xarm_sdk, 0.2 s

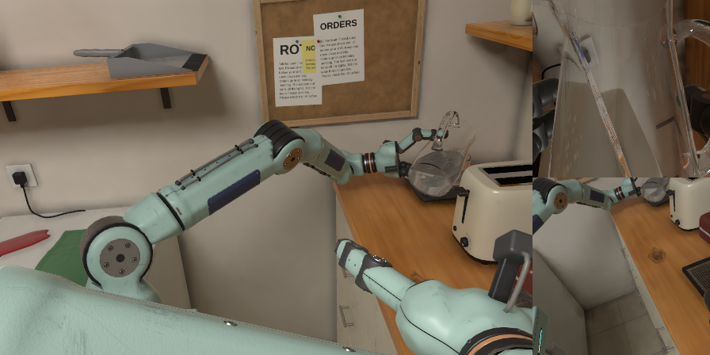R 516 -90 339, 13 92 -37, 91 -26 -33, 152, tips 0 -92 177, 15 90 178, -15 90 178. L 831 625 166, 95 -27 18, -24 -19 95, 99, tips 0 62 176, 15 -59 178, -15 -61 178. Camera 356 -439 642, -1 90 -43, 100 -3 -8
right.set_servo_cartesian([515.6, -90.0, 339.2, -138.3, -60.1, 36.2])
right.set_gripper_position(850)
right.move_thumb(0.0, -91.8, 176.7)
right.move_index(15.2, 90.1, 178.2)
right.move_middle(-15.2, 90.1, 178.2)
left.set_servo_cartesian([831.4, 625.4, 165.7, 79.2, -14.3, 76.6])
left.set_gripper_position(555)
left.move_thumb(0.0, 61.6, 176.1)
left.move_index(15.2, -59.0, 178.0)
left.move_middle(-15.2, -61.4, 177.5)

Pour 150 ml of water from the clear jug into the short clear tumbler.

right.set_servo_cartesian([514.6, -90.9, 339.7, -138.3, -60.2, 36.2])
left.set_servo_cartesian([831.1, 624.5, 170.6, 79.5, -13.0, 76.5])
left.set_gripper_position(474)
left.move_thumb(0.0, 27.6, 172.3)
left.move_index(15.2, -27.1, 174.8)
left.move_middle(-15.2, -28.5, 174.6)
